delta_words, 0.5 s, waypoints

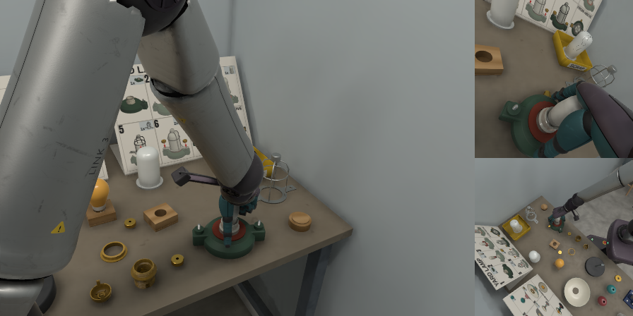R 14 507 586, 0 100 0, 7 0 100, 91, tips 15 -7 125, 23 98 127, 7 101 126, -10 40 65, -21 39 59. Camera 558, 3 50 86, 100 -6 0

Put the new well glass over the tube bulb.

R left 5 up 97 away 4 tipaway 0 open 1t500500500i500504499m500500500r500500500l500500500
